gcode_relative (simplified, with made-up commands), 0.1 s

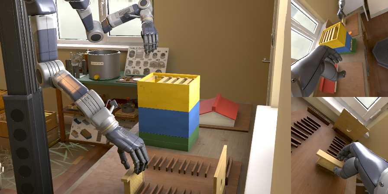R 422 -438 101, 6 5 -100, 97 -25 5, 29, tips 15 25 124, 21 69 125, 4 69 125, -13 69 122, -27 71 109. L 401 314 349, 0 -1 -100, -23 97 -1, 33, tips 15 -23 125, 21 -71 125, 4 -71 125, -12 -71 121, -27 -73 109. Base. Camera 557 -1384 605, -9 95 -28, 100 9 -2

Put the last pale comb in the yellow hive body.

T1 G91 G1 X-0.1 Y0.0 Z-0.7 A0.0 B0.0 C0.0 S28.3
T2 G91 G1 X0.0 Y0.0 Z0.0 A0.0 B0.0 C0.0 S32.6
